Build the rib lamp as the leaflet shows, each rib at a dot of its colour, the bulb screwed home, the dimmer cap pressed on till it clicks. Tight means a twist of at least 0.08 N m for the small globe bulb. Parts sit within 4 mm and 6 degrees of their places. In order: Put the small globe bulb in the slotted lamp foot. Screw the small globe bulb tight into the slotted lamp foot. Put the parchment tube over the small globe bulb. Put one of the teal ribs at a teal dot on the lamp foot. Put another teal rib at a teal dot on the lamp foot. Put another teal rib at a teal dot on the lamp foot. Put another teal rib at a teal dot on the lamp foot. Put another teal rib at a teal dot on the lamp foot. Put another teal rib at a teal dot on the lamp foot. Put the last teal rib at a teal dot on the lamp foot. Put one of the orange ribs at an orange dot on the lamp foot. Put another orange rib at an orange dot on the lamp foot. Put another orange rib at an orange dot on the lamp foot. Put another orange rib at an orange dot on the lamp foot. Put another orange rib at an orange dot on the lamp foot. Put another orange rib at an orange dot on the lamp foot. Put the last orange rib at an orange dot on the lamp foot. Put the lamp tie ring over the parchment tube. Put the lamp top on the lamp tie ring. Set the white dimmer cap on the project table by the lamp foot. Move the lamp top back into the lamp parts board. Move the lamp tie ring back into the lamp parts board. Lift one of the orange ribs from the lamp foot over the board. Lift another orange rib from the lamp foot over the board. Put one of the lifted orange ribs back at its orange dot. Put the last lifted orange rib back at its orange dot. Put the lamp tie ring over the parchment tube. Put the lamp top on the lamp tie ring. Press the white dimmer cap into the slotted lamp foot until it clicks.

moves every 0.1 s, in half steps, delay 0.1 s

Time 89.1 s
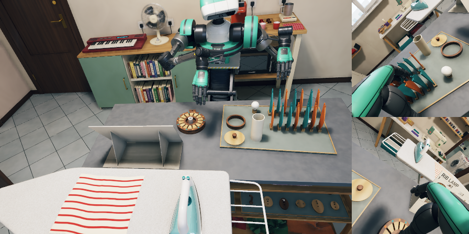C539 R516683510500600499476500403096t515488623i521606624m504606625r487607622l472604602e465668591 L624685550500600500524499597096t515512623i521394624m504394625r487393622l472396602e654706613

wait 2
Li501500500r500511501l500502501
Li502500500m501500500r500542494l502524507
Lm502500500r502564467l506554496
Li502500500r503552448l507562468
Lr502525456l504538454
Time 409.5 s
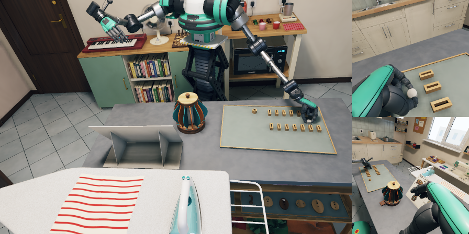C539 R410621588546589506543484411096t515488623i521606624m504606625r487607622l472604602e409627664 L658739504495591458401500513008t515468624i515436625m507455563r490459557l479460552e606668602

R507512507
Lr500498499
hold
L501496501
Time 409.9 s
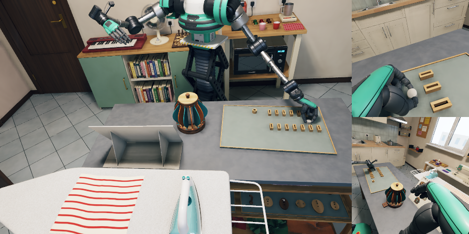C539 R412623589548588506546481413096t515488623i521606624m504606625r487607622l472604602e410631668 L658739503495591458401500513008t515468624i515436625m507455563r490457556l478459551e606668602

L501474501
L493452502
L459442502e508502535
L424444505
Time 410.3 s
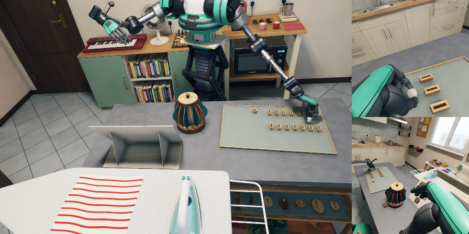C539 R412623589548588506546481413096t515488623i521606624m504606625r487607622l472604602e410631668 L657733504495591458401501512008t515468624i515436625m507455563r490457556l478459551e607667604

L401446505
L391448507
L388452507e475516526
L388456510e475514520
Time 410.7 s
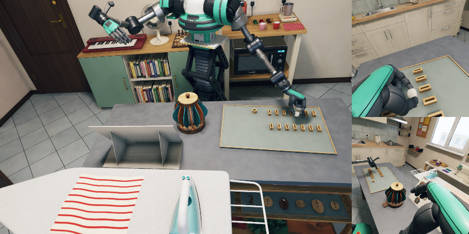C539 R412623590548588506546481413096t515488623i521606624m504606625r487607622l472604602e410631667 L637722505496591458401501512008t515468624i515436625m507455563r490457556l478459551e604670612

L389460516e471516519
L387466523500500503500e467518521
L386470527e467516521
L386476533e464516521
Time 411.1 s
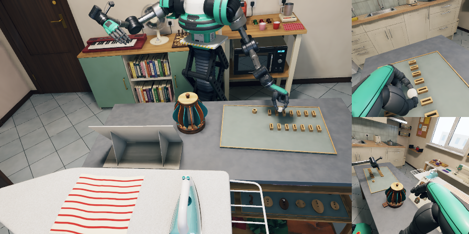C539 R412623589548588506546481413096t515488623i521606624m504606625r487607622l472604602e410631667 L611714509495591458401500512008t515468624i515436625m507455563r490457556l478459551e597675618

L386480538e479508519
L389488544e493502516
L389490547e503498508
L389492547e501500501
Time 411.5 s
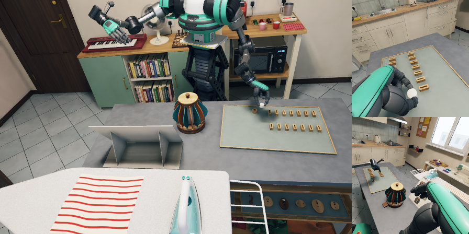C539 R412623589548588506546481413096t515488623i521606624m504606625r487607622l472604602e410631667 L589710517496591458401501512008t515468624i515436625m507455563r490457556l478459551e594675621

L391492548e486506500
L389490547e472512501
L388490548500500503500e477510486
L389490547e475510479
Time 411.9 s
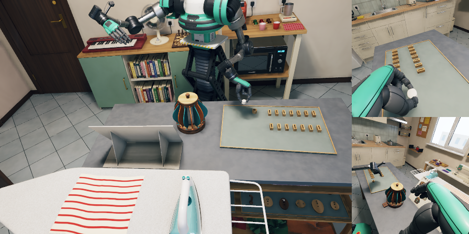C539 R412623589548588506546481413096t515488623i521606624m504606625r487607622l472604602e410631668 L566708527495591458401500512008t515468624i515436625m507455563r490457556l478459551e590677620

L392492547e460514484
L391492548e445516492
L391494551e438516496
L394498554e436512500
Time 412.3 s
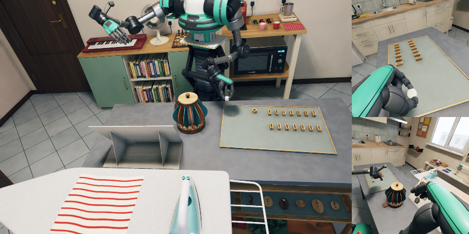C539 R412623589548588506546481413096t515488623i521606624m504606625r487607622l472604602e410631667 L547707535495590458401500512008t515468624i515436625m507455563r490457556l478459551e583679618

L397504559e438510507
L401510563e440506514
L407518569
L421520563
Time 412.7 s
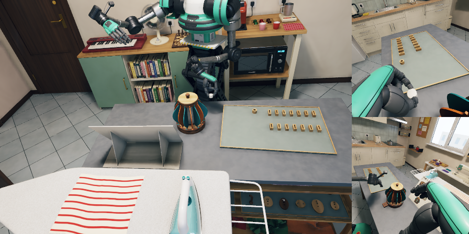C539 R412623589548588506546481413096t515488623i521606624m504606625r487607622l472604602e410631667 L525709547495591458401501512007t515468624i515436625m507455563r490457556l478459551e571681619

L453512538
L485504513
L500500500t501482494
hold
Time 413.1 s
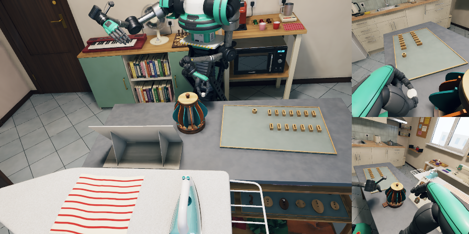C539 R412623590548588506546481413096t515488623i521606624m504606625r487607622l472604602e410631667 L517711554495591458401501512007t515468624i515436625m507455563r490457556l478459551e564681622

hold
hold
hold
L501498501
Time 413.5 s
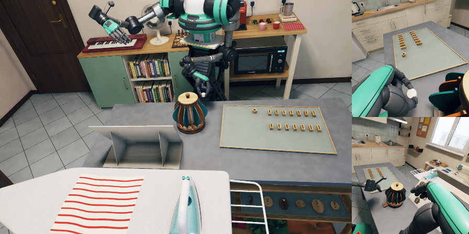C539 R412623590548588506546481413096t515488623i521606624m504606625r487607622l472604602e410631667 L517711554495591458401500512007t515468624i515436625m507455563r490457556l478459551e564681622

hold
hold
hold
B499497499
B499488496
